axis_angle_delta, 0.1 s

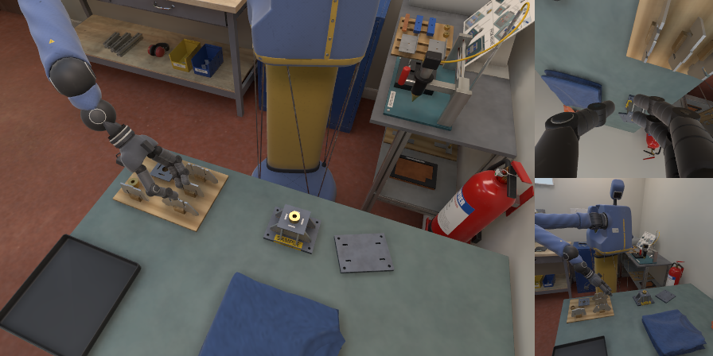R 625 -386 204, 26 59 -77, -96 20 -17, 28, tips 0 -26 177, 15 25 178, -15 25 178. Camera 1109 -110 941, -58 -2 -81, -4 100 0

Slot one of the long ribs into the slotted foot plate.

position: -2.0 -2.7 -3.4; rotation: 0.23 0.88 -0.43 8.7; gripper: 2.8; thumb: 0.0 0.0 0.0; index: 0.0 0.0 0.0; middle: 0.0 0.0 0.0
